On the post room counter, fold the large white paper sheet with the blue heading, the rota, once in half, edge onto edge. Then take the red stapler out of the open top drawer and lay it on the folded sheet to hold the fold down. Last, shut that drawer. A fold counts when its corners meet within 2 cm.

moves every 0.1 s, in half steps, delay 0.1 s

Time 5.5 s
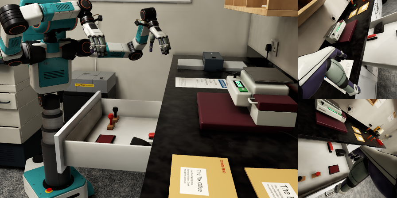C518 R442559593500600500562500421093t515490622i521603619m504605623r487605619l472601598e362521561 L513567661500600500439500579093t515510622i521397619m504395623r487394619l472399598e477578731

hold
Lm500501500
Li498500500m500515501r500508502l500502501
Li496500500m500539494r500536501l501519507
Li495500500m501558477r501558485l504543503
Lm502551466r503561464l509560482
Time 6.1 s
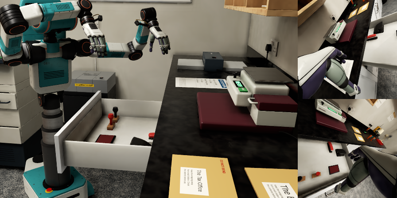C518 R442559593500600500562500421093t515490622i521603619m504605623r487605619l472601598e362521561 L513567661500600500439500579080t515510622i518397619m504434617r487429620l473418605e477578731

Lm502530470r504539462l509548467
Li499500500r503516472l507526470
Lm501503493l503508484
Lm500501498
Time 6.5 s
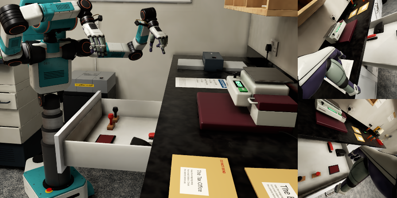C518 R442559593500600500562500421093t515490622i521603619m504605623r487605619l472601598e362521561 L513567661500600500439500579065t515510622i516397619m506463588r491468581l481467573e477578731

L509510499503492498500t500497501i500502501r500501497l501501497
L523526500510480497500t500491501i500508502m500501498r500501496l501500497
L532538500512472497500t500497500i500503501m500500499r500500498l501500499
R498498501 L535540500512470497500t500495501i500505502r500500499l501500500
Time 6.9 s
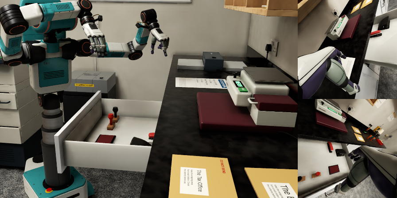C518 R443559593500600500562500421093t515490622i521603619m504605623r487605619l472601598e363521561 L518572661501600505429497570056t515504623i516402620m506464586r491469577l482468570e477577732

R498498501 L535540500513470495500t500500499i499500500m500500501r500500501
L535538500513470495500t500502499i500498499m500500501
L537538499514470496500t500500499i500501500
L537538499514472496500t500499500i500503501r500500499
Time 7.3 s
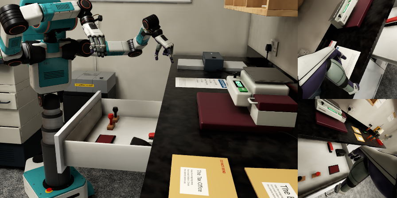C518 R442559593500600500562500421093t515490622i521603619m504605623r487605619l472601598e362521561 L526581661501599516415492552057t515505622i515401620m506464587r492469579l482468570e477571733

L535540500513472495500t500488502i500514503m500501498r500501497l501500498
L535540500513470495500t500497500i500499500m500499500r500500499l500499500
L535538500513470495500t500497499i500499500m500499500
L537538499511470496500t500500499i500498500m500499501
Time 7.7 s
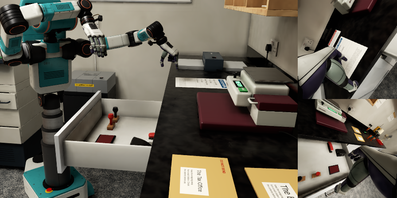C518 R442559593500600500562500421093t515490622i521603619m504605623r487605619l472601598e362521561 L534590661499596527405490530049t515499622i515406621m506463586r492469577l482468570e477554731

L537540499511470496500t500497500i500503501
L537540499511472496500t500493500i500508501m500501499r500500499l501500500
L525528499510480497500t501482500i501519502m500502496r500501496l501501497
L511510498t500501500i500501500m500500501r499500500l500500501
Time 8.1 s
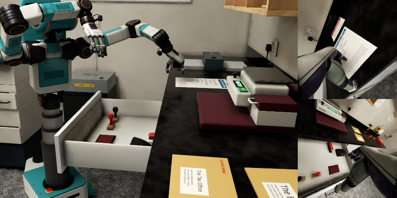C518 R443559593500600500562500421093t515490622i521603619m504605623r487605619l472601598e362521561 L541598662495594534401491511042t515494622i515412622m506464586r492469578l482467570e479542722

Lt499505499i499494499m500500501r500500501
L499498503499500498500i499490499
hold
Lt500501500
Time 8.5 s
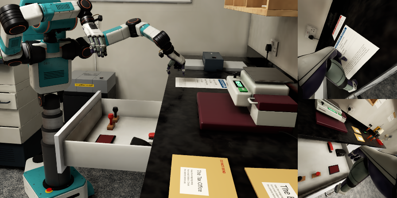C518 R442559593500600500562500421093t515490622i521603619m504605623r487605619l472601598e362521561 L541598661495594535401491509044t515495621i515410622m506464586r492469578l481468570e479541720

L497512499
L497536499
L499546498
L499538498
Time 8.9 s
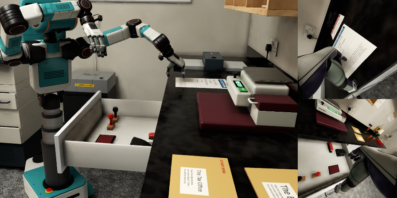C518 R443559593500600500562500421093t515490622i521603619m504605623r487605619l472601598e362521561 L541605661495594535401491509044t515496622i515409622m506464586r492469578l481468570e480542719

L495524499
L491514501
L476506503
L455506506
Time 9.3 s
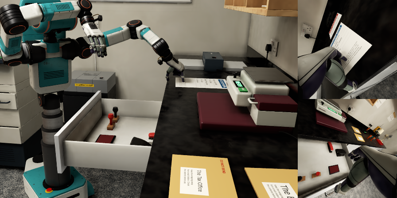C518 R442559593500600500562500421093t515490622i521603619m504605623r487605619l472601598e362521561 L539608661496594535401492509045t515496622i514407621m506464586r492469578l481468570e480544720

L442504509
L440504508i502503501
L440504508
L440504508i502504501
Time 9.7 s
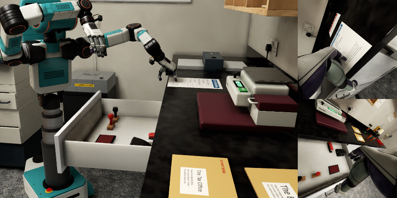C518 R442559593500600500562500421093t515490622i521603619m504605623r487605619l472601598e362521561 L526608662497594534401493509045t515496622i514407621m506464586r492469578l481468570e478550727

L455504506i502504501
L479504503
Li502505501
hold
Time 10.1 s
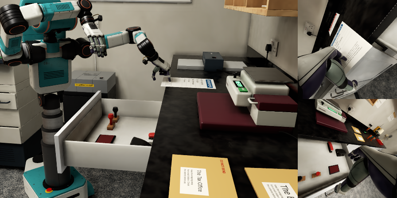C518 R442559593500600500562500421093t515490622i521603619m504605623r487605619l472601598e362521561 L521608663496594535401493509045t515496622i515408622m506464586r492469578l481468570e478553729

hold
L498502504500500500500t500498497i500505497
L498496504499500494500t500496499i500505500l501500500
L497494506497498483500t500492500i500508501m500501497r500501497l501501498e498548515
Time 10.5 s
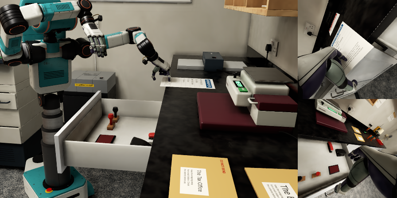C518 R443559593500600500562500421093t515490622i521603619m504605623r487605619l472601598e362521561 L521607663499594534401495509041t515494620i515413621m506464586r492469578l482468570e478555730

L497498506497498472500t501489500i501510501m500502496r500501496l502501496
L496504505496498465500t501492500i501507500m500502496r500501496
L496508505495498464500t500504496i500496494m500499503r500499502l500499502e487626510
L494510510495496464500t499504490i499494491m500498504e481576511
